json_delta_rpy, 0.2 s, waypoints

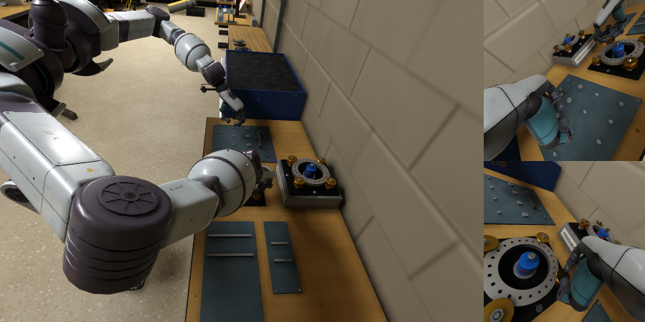R 700 -100 849, -1 -2 -100, 79 61 -2, 6, tips 24 39 132, 26 76 135, 9 54 90. L 603 294 903, 0 0 -100, -91 42 0, 9, tips 24 -37 133, 27 -79 135, 8 -54 93. Base. Camera 548 -707 1554, 9 74 -66, 100 -5 8

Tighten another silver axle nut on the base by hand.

{"right": {"position": {"x": 1.9, "y": 1.3, "z": 1.0}, "rotation": {"roll": 1.0, "pitch": 0.4, "yaw": 13.0}, "grip": 0.04, "thumb": {"thumb_x": -0.1, "thumb_y": -0.1, "thumb_z": 1.0}, "index": {"index_x": -0.4, "index_y": -0.2, "index_z": -0.1}, "middle": {"middle_x": 0.0, "middle_y": 0.0, "middle_z": 3.0}}, "left": {"position": {"x": 0.1, "y": 0.2, "z": 0.8}, "grip": 0.07, "thumb": {"thumb_x": 0.0, "thumb_y": 0.7, "thumb_z": 0.4}, "index": {"index_x": 0.0, "index_y": 0.1, "index_z": 0.0}, "middle": {"middle_x": -0.3, "middle_y": -0.1, "middle_z": -0.1}}}
